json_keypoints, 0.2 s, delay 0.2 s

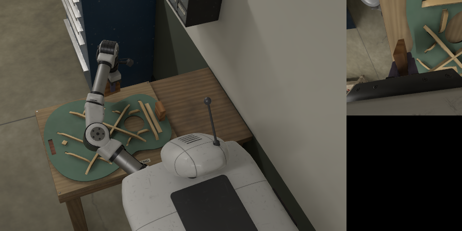R 817 51 76, 0 1 -100, -99 -13 0, 15. Base. Camera -342 364 1404, 54 -30 -78, -40 -91 7
{"arm": {"points": [816.8, 50.7, 196.1, 834.3, 53.7, 76.2, 799.2, 49.1, 76.1]}, "base": [0.0, 0.0, 0.000]}

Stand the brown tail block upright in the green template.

{"arm": {"points": [783.3, 113.7, 196.0, 792.6, 118.5, 76.0, 774.1, 110.2, 76.0]}}
